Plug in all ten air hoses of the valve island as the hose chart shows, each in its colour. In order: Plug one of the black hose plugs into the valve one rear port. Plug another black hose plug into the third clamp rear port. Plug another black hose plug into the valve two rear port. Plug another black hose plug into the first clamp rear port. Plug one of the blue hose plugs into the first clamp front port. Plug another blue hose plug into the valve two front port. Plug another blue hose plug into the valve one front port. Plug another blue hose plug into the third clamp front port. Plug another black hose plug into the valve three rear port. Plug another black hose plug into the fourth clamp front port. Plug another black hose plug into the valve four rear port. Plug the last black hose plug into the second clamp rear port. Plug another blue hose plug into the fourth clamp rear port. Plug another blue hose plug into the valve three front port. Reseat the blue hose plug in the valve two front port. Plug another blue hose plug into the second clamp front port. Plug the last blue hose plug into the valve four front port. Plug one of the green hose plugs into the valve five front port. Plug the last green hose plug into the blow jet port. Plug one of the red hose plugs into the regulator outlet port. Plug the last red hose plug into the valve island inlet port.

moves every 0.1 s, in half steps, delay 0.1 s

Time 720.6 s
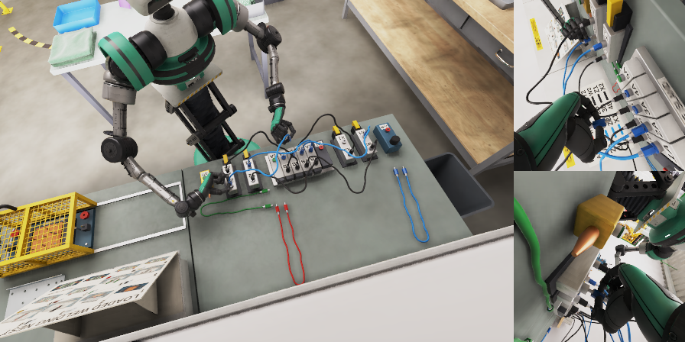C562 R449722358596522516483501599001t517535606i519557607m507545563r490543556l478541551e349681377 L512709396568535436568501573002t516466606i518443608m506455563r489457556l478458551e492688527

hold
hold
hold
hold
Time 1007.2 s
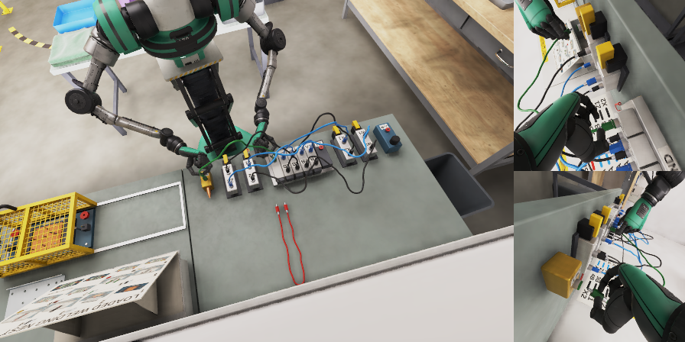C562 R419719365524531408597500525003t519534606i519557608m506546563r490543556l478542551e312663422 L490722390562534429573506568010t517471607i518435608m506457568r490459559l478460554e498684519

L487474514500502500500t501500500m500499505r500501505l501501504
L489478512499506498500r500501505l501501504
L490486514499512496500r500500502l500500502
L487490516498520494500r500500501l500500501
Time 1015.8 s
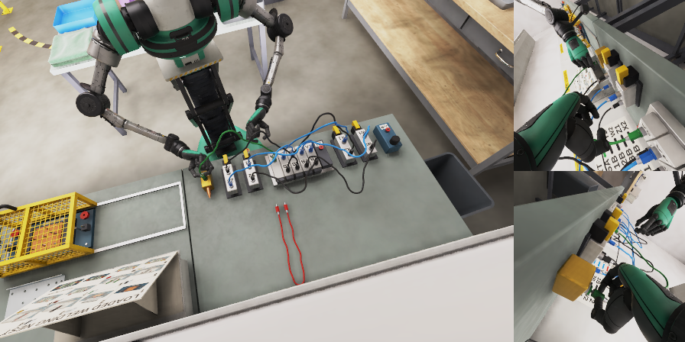C562 R419723365526512404597497526002t517534606i518557609m506546563r490543556l478542551e315670426 L481713399537524410592500538010t518471607i517435608m506456574r490460566l479461559e505676529

Rt503517491i504483488
hold
Rt502516491
hold
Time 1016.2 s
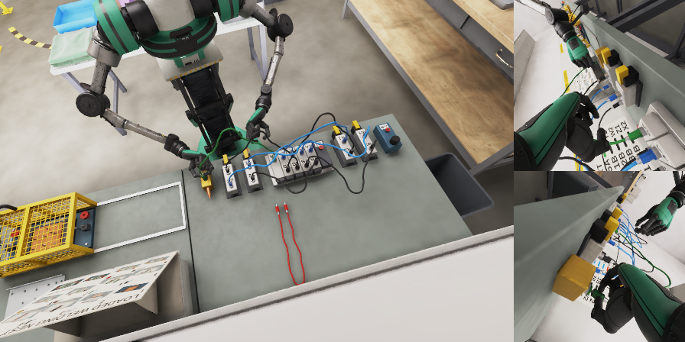C562 R419724365526512404597497526002t517534606i518557608m506546563r490543556l478542551e315670426 L481713399537524410592500538010t518471607i517435608m506456574r490460566l479461559e505676529

hold
R500508500
R500514500
R500518500
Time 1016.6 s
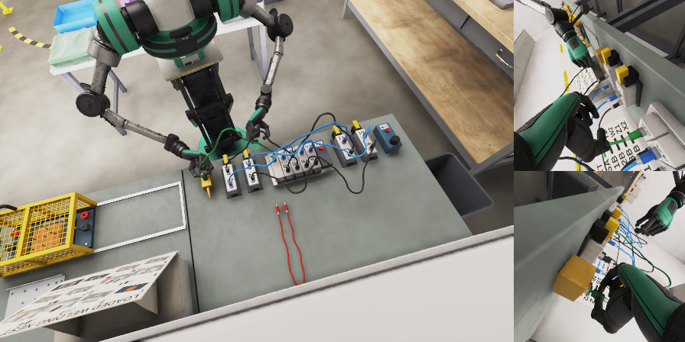C562 R419724365526511404597497526002t517534606i518557608m506546563r490543556l478542551e315671426 L481713399537524410592500538010t518471607i517435608m506456574r490460566l479461559e505676529

R497520499 L502500499
R497520499
R497520499
R497518499
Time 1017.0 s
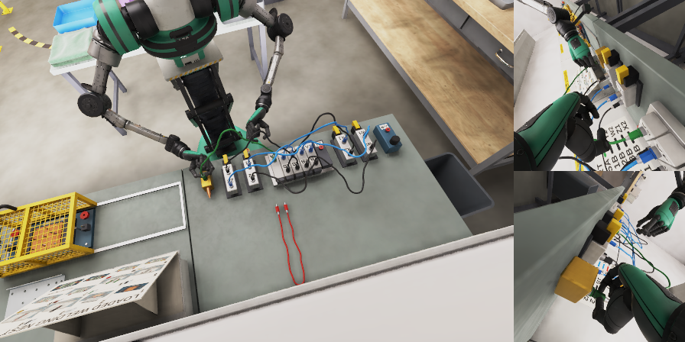C562 R419725365526511404597497526002t515534606i518558609m506546563r490543556l478542551e316672426 L481713399537524410592500538010t518471607i517435608m506456574r490460566l479461559e505676529

R497518499
R497522499
hold
R497520499
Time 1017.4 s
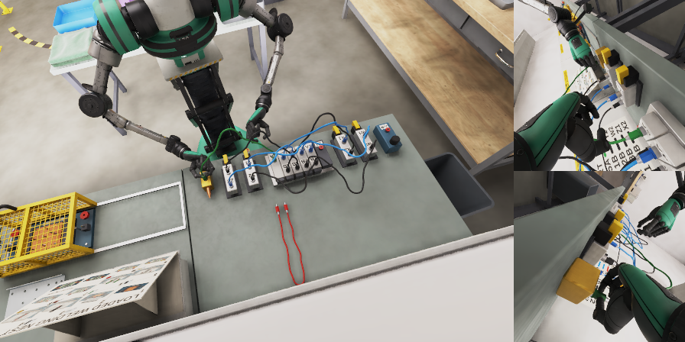C562 R419726365526511404597496526002t513534606i518558609m506546563r490543556l478542551e317672426 L481713399537524410592500538010t518471607i517435608m506456574r490460566l479461559e505676529

hold
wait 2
R497512499
R497506499
R497500499
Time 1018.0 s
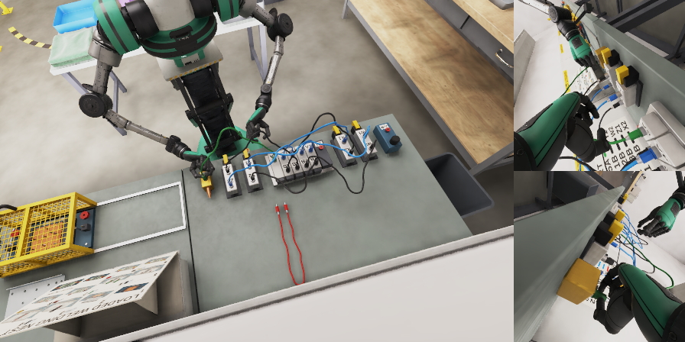C562 R419726365526511404597497526002t513534606i518558609m506546563r490543556l478542551e316672426 L481713399537524410592500538010t518471607i517435608m506456574r490460566l479461559e505676529

R497496499
R497492499
R497490499
R497490499
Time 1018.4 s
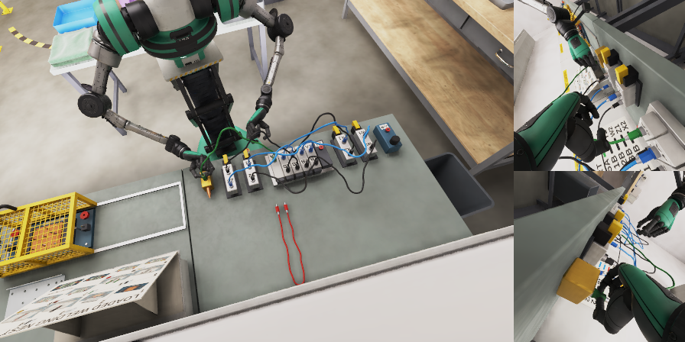C562 R419726365526512404597497526002t515534606i518558609m506546563r490543556l478542551e316671426 L481713399537525410592500538010t518471607i517435608m506456574r490460566l479461559e505676529

hold
hold
hold
hold
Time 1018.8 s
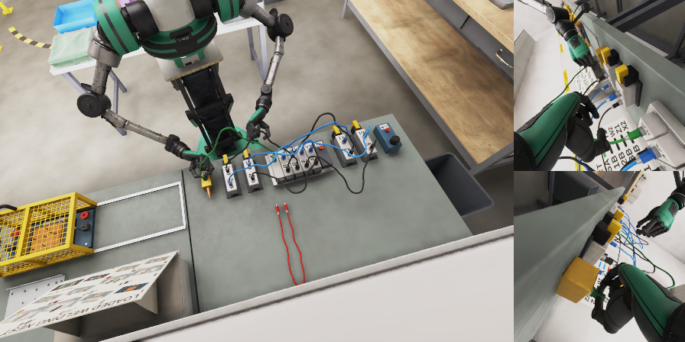C562 R419725365526512404597497526002t517534606i518557609m506546563r490543556l478542551e315671426 L481713399537525410592500538010t518471607i517435608m506456574r490460566l479461559e505676529

Rt502517490i504484489
hold
Rt501509496i502491495
R500498500t501500500i500499500
Rt500499500i500501500
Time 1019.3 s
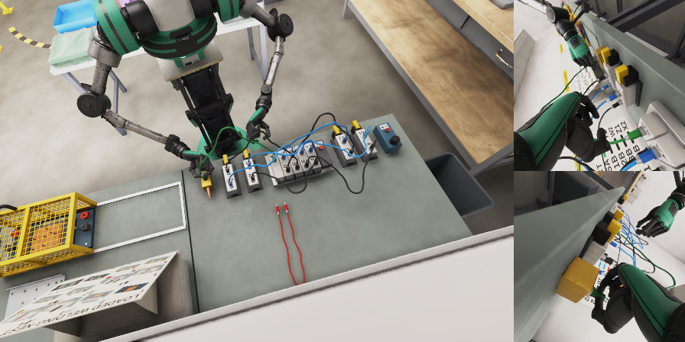C562 R419725365526512404597497526002t517534606i518558609m506546563r490543556l478542551e315671426 L481713399537525410592500538010t518471607i517435608m506456574r490460566l479461559e505676529

Rt500498500i500502500
R497498507t500497500i500502500
R494494519t500497500i500503500
R492488530t500496500i499507499m500499504r500500503l501498502
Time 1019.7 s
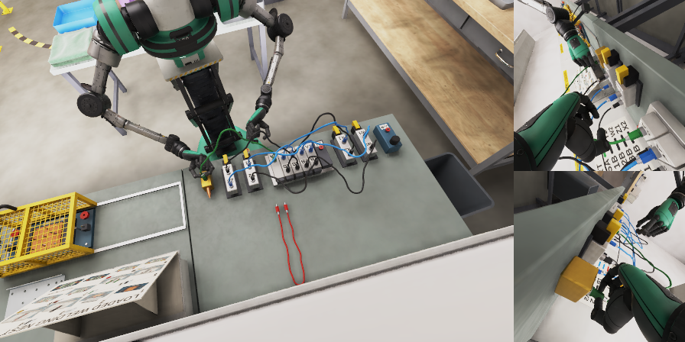C562 R418724366526511404597497526006t517532606i518560609m506546563r490543556l478542551e314671426 L481713399537524410592500538010t518471607i517435608m506456574r490460566l479461559e505676529

R491482533t500498500i499505499m500498507r500499504l500499502
R493476529m500498507r500498507l501498505
R493472525t501500500m500499507l500499503
R493470522i500499500m500500505r500500504l501498504
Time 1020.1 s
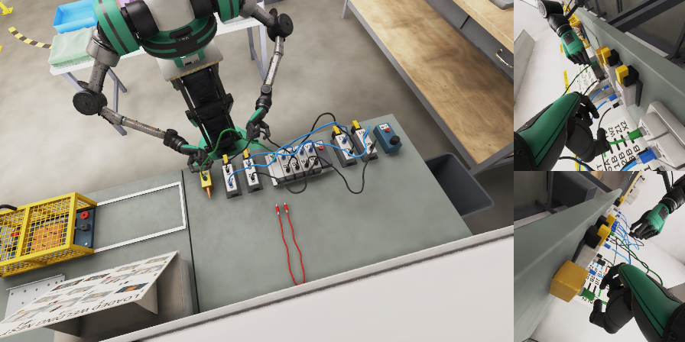C562 R417721372526512404597497526010t517529606i517565608m506543569r490541561l479540554e310669428 L481713399537524410592500538010t518471607i517435608m506456574r490460566l479461559e505676529

R494468519r500500502l501499503
R496474512r500500502
R499486506m500500501l500500502
Rr500500502
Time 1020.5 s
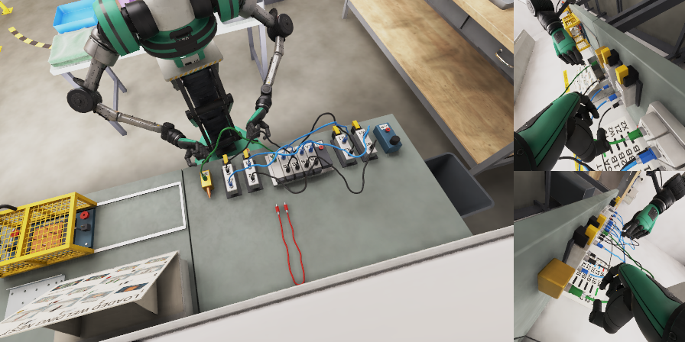C562 R416715375526512404597497526010t518529606i517565608m506543573r490541564l479539558e307666429 L481713399537524410592500538010t518471607i517435608m506456574r490460566l479461559e505676529

Rr500499501
Rl500500501
R497496499500502500500t500499500i500501500
R483484497501504502500
R467470491504508502500
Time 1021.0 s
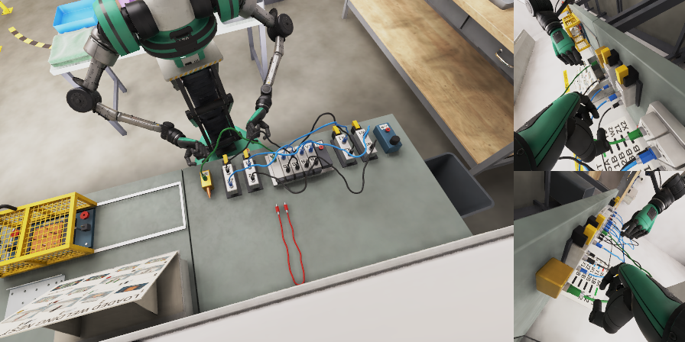C562 R415715375525512404597497525010t518528606i517565608m506543574r490540566l479539560e307665429 L481713399537524410592500538010t518471607i517435608m506456574r490460566l479461559e505676529

R447456483505514504500
R434444478505518504500
R426440474505518504500
R427438468507518503500
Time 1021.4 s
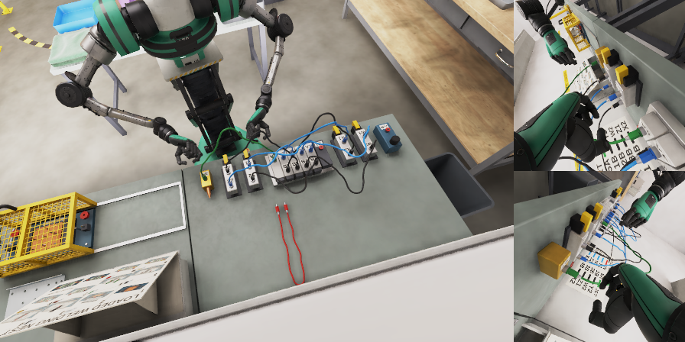C562 R404705372516516402599499516011t518528606i517565608m506543574r490540566l479539560e298654430 L481713399537524410592500538010t518471607i517435608m506456574r490460566l479461559e505676529

R428440463507520503500
R429438457504520502500
R431442450501518502500
R435442445500516500500
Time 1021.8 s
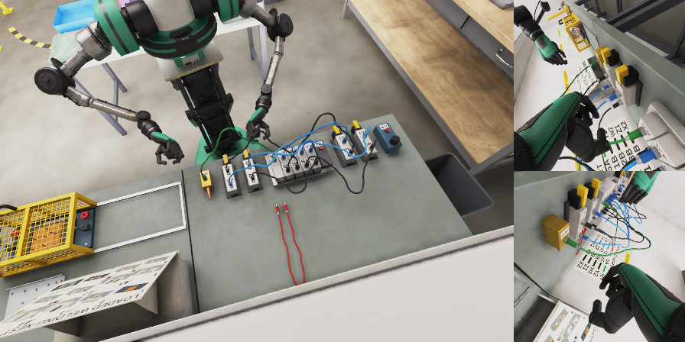C562 R389693364503520402600500503011t518528606i517565608m506543574r490540566l479539560e291641432 L481713399537524410592500538010t518471607i517435608m506456574r490460566l479461559e505676529

R437446441500516500500
R438446438500518500500
R435448438500518500500
R435448441500518500500
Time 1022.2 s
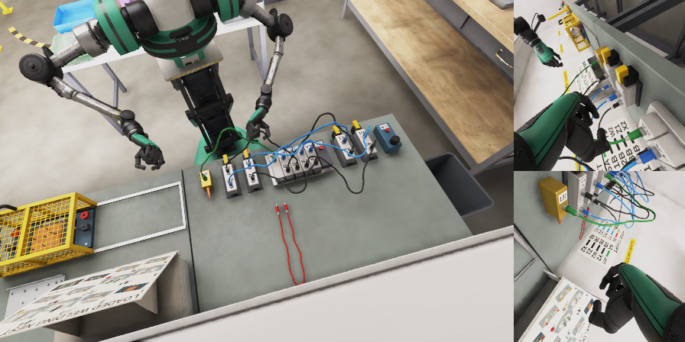C562 R376683352491520402600500491011t518528606i517565608m506543574r490540566l479539560e288631435 L481713399537524410592500538010t518471607i517435608m506456574r490460566l479461559e505676529

R428452445502516499500
R424452450502516499500
R421454453500514500500
R420454455500514500500
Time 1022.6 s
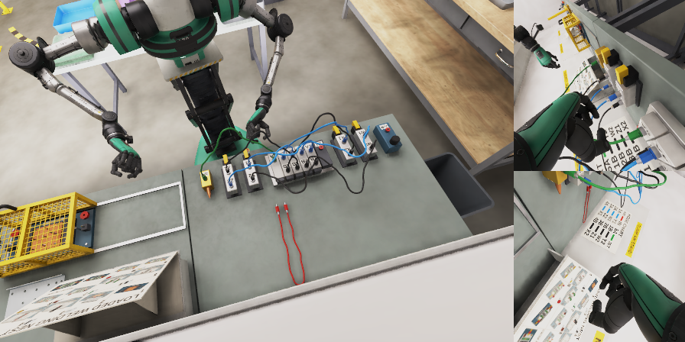C562 R361673341481521404598500480011t518528606i517565608m506543574r490540566l479539560e286623439 L481713399537524410592500538010t518471607i517435608m506456574r490460566l479461559e505676529

R418456455500514500500
R419458457502514499500e493478522
R419462457503514501500
R420464458500514500500
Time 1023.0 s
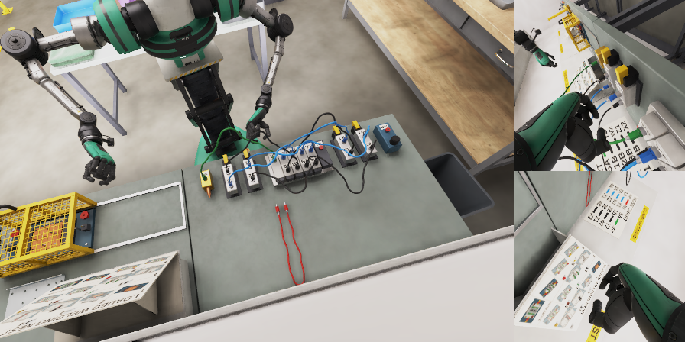C562 R344664332472522406596500471011t518528606i517565608m506543574r490540566l479539560e285618443 L481713399537524410592500538010t518471607i517435608m506456574r490460566l479461559e506676529

R423468463500514500500
R435474470500512500500
R451480475
R467486484500504500500
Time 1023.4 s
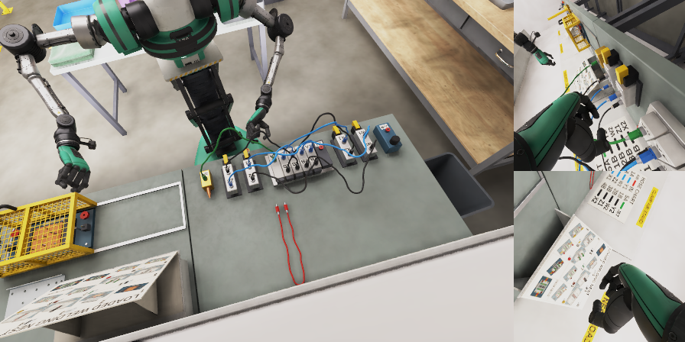C562 R330659325464522409593500463011t518528606i517565608m506543574r490540566l479539560e285615445 L481713399537524410592500538010t518471607i517435608m506456574r490460566l479461559e506676529

R483492493
R494498499500502500500
R500500500
hold
